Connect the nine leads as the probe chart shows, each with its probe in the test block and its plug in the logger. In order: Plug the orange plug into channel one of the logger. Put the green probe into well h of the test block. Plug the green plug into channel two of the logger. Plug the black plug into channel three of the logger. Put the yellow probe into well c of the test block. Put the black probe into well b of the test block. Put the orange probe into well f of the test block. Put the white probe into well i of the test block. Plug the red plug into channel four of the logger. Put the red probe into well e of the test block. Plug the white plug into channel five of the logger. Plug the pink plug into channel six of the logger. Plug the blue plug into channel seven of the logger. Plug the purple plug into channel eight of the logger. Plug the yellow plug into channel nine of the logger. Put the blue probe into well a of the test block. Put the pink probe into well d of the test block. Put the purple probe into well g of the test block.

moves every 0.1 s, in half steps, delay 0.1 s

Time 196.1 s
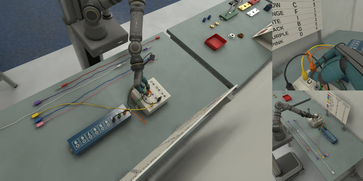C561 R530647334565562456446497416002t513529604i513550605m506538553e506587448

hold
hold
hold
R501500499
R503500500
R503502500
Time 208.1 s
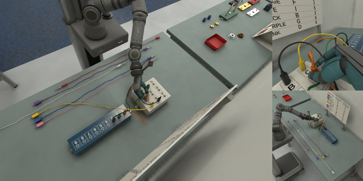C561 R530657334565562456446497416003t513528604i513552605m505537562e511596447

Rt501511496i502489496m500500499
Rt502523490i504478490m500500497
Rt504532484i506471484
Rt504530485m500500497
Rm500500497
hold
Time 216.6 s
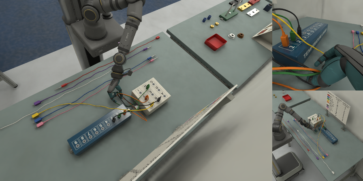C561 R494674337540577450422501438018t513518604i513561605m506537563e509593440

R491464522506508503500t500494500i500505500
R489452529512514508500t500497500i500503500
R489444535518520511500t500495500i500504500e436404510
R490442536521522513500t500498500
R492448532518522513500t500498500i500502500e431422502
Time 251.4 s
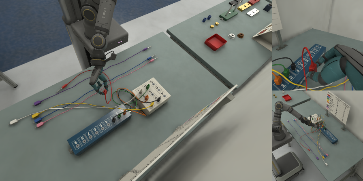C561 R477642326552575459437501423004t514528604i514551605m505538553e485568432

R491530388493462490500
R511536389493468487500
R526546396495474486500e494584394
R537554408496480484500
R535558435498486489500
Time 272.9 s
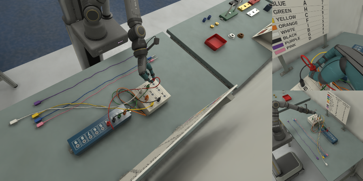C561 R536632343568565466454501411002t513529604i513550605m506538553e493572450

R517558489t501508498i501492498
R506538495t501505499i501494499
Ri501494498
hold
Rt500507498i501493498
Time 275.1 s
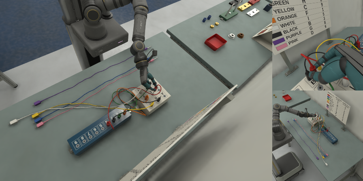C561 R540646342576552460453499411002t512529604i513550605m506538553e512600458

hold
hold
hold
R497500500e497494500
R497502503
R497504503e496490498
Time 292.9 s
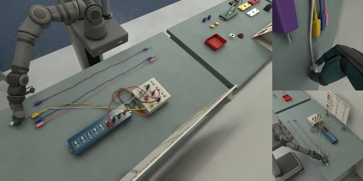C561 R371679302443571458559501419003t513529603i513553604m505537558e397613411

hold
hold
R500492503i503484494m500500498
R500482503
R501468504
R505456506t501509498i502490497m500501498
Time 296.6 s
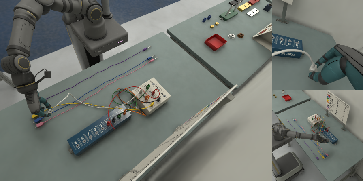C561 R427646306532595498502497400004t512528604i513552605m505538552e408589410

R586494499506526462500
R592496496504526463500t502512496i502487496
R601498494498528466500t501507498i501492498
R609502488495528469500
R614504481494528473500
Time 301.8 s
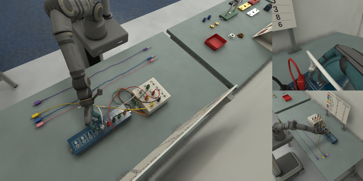C561 R478662295567567468462495408004t514528604i513552605m505538552e432589394

R501506501t502522491i504479491
Rt502525489i505476489
Rt502528487i505473487
Rt503530485i506471485
R503506500
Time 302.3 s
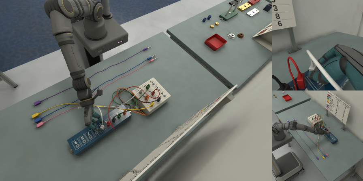C561 R478662295567567468462495408003t514529604i513552605m505538552e432589394

R503512500
R501516501
R501518501
R501518501503500500500
hold
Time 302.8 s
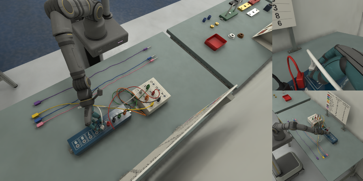C561 R477663295567566468462494408003t515529604i513552605m505538552e432590394

hold
Rt501529485
hold
hold
R503510500
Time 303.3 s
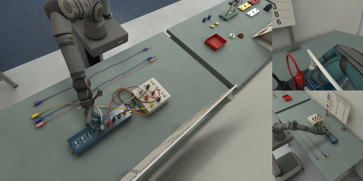C561 R477664295567567468461495408003t514529604i513552605m505538552e432590394

R503512500
hold
hold
R503502500
R501496499t500522490i504477489
Rt500508498i501491498
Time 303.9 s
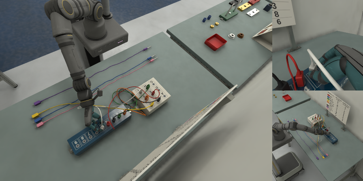C561 R477664295567567468461495408003t514529604i513552605m505538552e432590394

R500496500t501500500i500501500
Rt501499500i500501500
Rt500499500i500501500
Rt500498500i500501500
Rt500494500i500504500m500500501
Ri500505500m500497503
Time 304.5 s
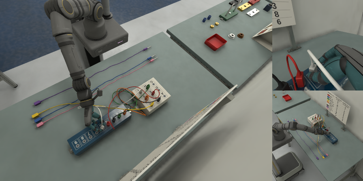C561 R477663295567567469462496408008t514526604i513555606m505538552e432590394

Rt499496500i500503500m500500505
Ri499500500m500500505
R500498500i500499500m500500505
R494492500m500499505
R487482501m500499503
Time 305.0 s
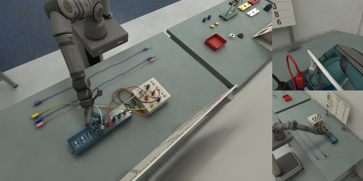C561 R477663295567567469462496408014t513521604i513559606m505537559e432590394

R476470501m500500502
R466462499
R460454499
R460450499
R465454500
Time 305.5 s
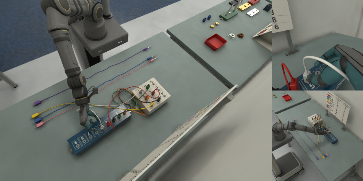C561 R472657295567567469462496408014t513521604i513558606m505536562e427587398

R473464500
R483478502
hold
hold
R500498500
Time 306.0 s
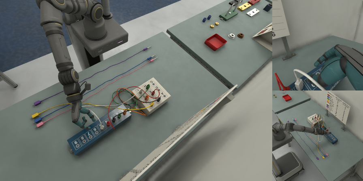C561 R467651295567567469462496408014t513521604i513558606m505536562e424586401

hold
hold
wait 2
R488496492503496506500
R471492486505490512500
R447484475511482520500
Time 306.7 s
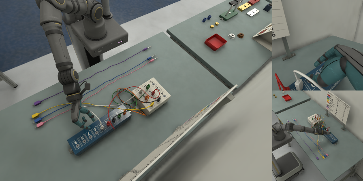C561 R466651295567568470463496407014t513521604i513558606m505536562e422586400

R429476471513474526500t500501500i500498500
R418474467514470530500i500499500
R416478472514470533500i500498500
R423484479511472536500t499500500i499500500
R430490486507472537500
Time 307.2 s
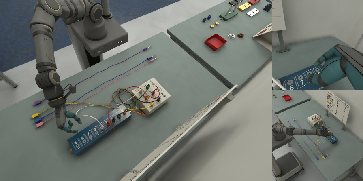C561 R451647290556582488480499402012t513522604i513557606m505536562e418597397

R434496493503472538500
R434502496499474540500i500499500
R435506501497474541500
R438508503497474541500
R439510505497474541500
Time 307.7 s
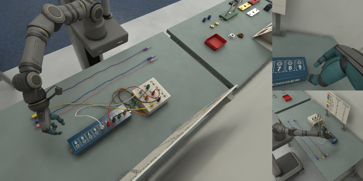C561 R437647289533594497500497400012t513522604i513557606m505536562e420601394

R442512508497474541500t500501500
R443514509497474541500
R447516514497474541500e487502507
R450516517497474541500
R454516518496474539500
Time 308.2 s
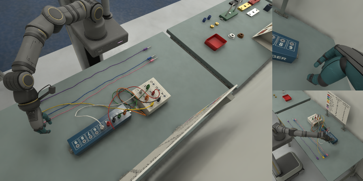C561 R424650291505600499519498402011t513522604i513557606m505536562e419602395

R458516517493474539500
R465518519490474539500
R470520517486476538500
R474524519483476538500
R475526520480476538500
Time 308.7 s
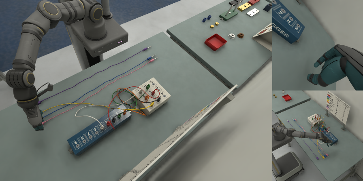C561 R415654294479597491537499407011t513523604i513557606m505536562e414597400

R475528520479476536500
R477530522479476536500
R478534523479476536500
R481538521480476538500
R482546519482476536500
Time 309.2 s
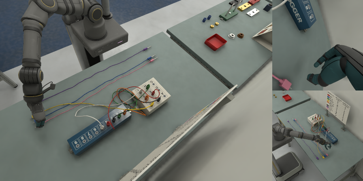C561 R409660297458586471552498415011t513523604i513557606m505536562e413590405

R482554516485478531500
R481554512486480526500
R479546506488486519500
R476542501491492514500
R479536498
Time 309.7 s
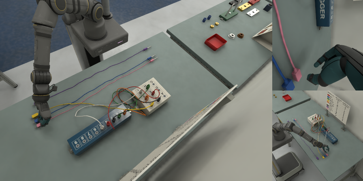C561 R405670300447573456564500423011t513523604i513557606m505536562e428586398

hold
R496512498
hold
hold
hold
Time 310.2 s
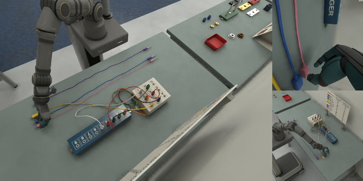C561 R403674299446571455565501424011t513523604i513557606m505536562e428588396

R500506500
R497512500
R497520500
R497522500
R501520499
R503516497
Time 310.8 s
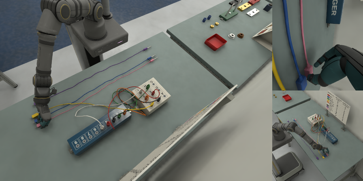C561 R402677299446571455565501424011t512522604i513557606m505536562e428591395

R504510496
R503506497
hold
Ri500501500
hold
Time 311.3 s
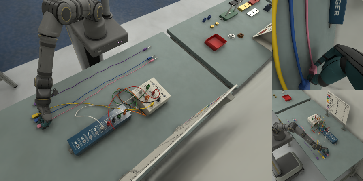C561 R403678299446571455565501424011t512523604i512556605m505536562e429592394

Rt501500500
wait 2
Rt501503500i501498500
Rt501510498i501491498m500500499
Rt502516495i503484495m500500497
Rt502516495i503483494
Rt502516494i503482493m500500497
Rm500500497
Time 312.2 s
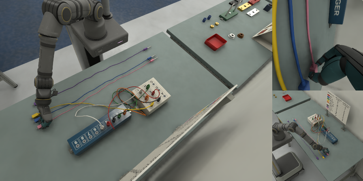C561 R403678299446571455565500424003t513528603i513552605m505536559e429592394

Rt502516494i503481493
Rm500500497
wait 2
R501496501m500501498
R501486501
R503472503
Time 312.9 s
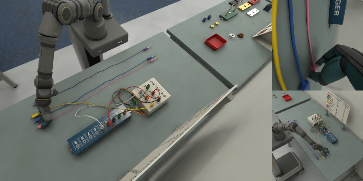C561 R403678299446571455565501424004t513528604i513552605m505537554e429591395

R507460504t501511497i502488496m500501499
R511452509t500506499i501493498
R514450512
R511462509t501507498
hold
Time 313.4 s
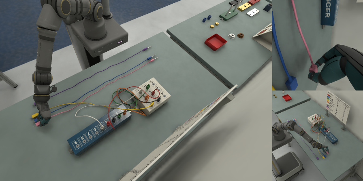C561 R405669300446571455565501424006t512527604i513552605m505538553e429585398

hold
R501498501
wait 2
R509496497504502493500
R516494493509504489500
R521498494513506485500e420524525
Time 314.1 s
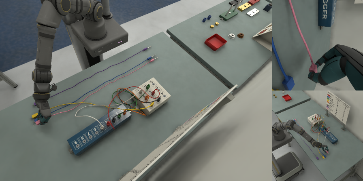C561 R406669301447573456564501424006t513527604i513552605m505538553e428584400

R515480489512508483500
R508468488509510483500
R505454487508510482500t501508497i502492497
R516454485512510478500t501507498i501493498
R528458483519512471500e467546500
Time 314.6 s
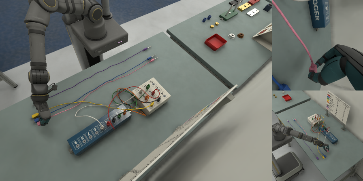C561 R408665299453581465560500420005t513527604i513552605m505538553e410592406

R533460483521512467500
R535462484522514465500
R536464483522514465500
R539468483522514465500
R542472483521516464500
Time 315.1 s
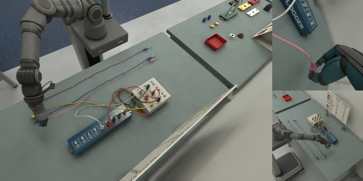C561 R415657296471594482552500414006t513527604i513552605m505538553e410599402

R542476483518516464500
R542476483515518464500
R542478486513520464500
R542478486511520462500
R542480486511522462500
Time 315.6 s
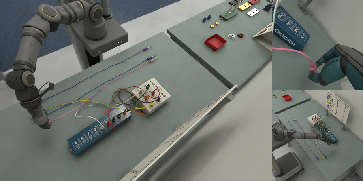C561 R424652293495600496540499409006t513527604i513552605m505538553e416604396

R542482486511520462500
R544484486513520464500
R547486489513520464500
R550488489513522464500
R551490491510522464500
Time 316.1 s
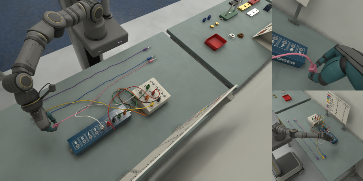C561 R434649291521598504526498404006t513527604i513552605m505538553e422607391

R555490492510522464500
R560492494508520462500
R564496495508520462500
R571500497506520462500
R578504499501520460500e470504514
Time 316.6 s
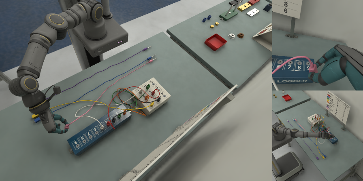C561 R446647290546588505511500401006t513527604i513552605m505538553e421608391

R588508503499522460500
R592514505497522462500t501509497i502491497
R589522505496520463500t501511497i502489497
R578528501497518467500t500509498i501491498
R557536499498512477500t501508498i501492498
